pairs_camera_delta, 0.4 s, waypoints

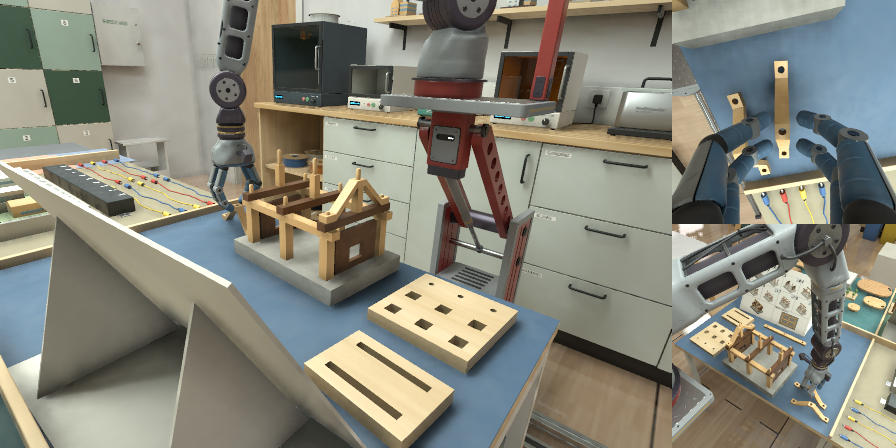R -235 -52 921, -3 93 36, -80 20 -57, 27, tips 18 -22 147, 18 22 146, -18 22 147, -18 -21 146. Base. Camera 356, 3 -93 -36

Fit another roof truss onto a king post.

position x=-1 y=+13 z=+6 grip=-1 thumb thumb_x=+0 thumb_y=-1 thumb_z=+0 index index_x=+0 index_y=+0 index_z=+0 middle middle_x=+0 middle_y=+1 middle_z=-1 ring ring_x=+0 ring_y=-1 ring_z=+0
